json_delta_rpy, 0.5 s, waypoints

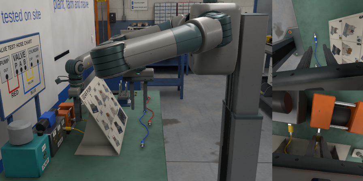R 673 0 75, 0 0 -100, 0 -100 0, 15. L 364 139 186, 0 0 -100, 100 0 0, 40. Base. Camera 307 1303 607, 6 -96 -29, -100 -5 -2

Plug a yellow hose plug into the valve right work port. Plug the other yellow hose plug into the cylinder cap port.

{"right": {"position": {"x": 3.9, "y": 0.3, "z": -2.7}, "grip": 0.00}, "left": {"position": {"x": -0.3, "y": -0.1, "z": 0.0}, "rotation": {"roll": 0.0, "pitch": 0.0, "yaw": -0.1}}, "base": {"forward": -0.1, "left": 0.0, "turn_left": 0.0}}
